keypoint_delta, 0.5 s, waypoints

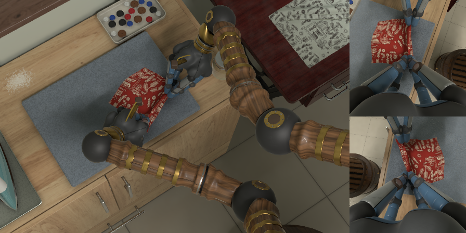R 23 1642 656, -46 79 -41, -6 44 90, 4, tips 0 -10 184, 9 2 183, 1 14 182, -10 0 183. L -67 1644 554, 36 79 50, 90 -44 4, 1, tips 0 8 183, 8 -2 183, 1 -13 182, -10 0 183. Camera 1713, 2 94 33, 100 -2 0

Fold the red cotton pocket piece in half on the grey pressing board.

R500484500500503505501499497t500518491i479498489m499479488r520501489 L500484502497503498505499498t500472485i464502477m499534476r535500477
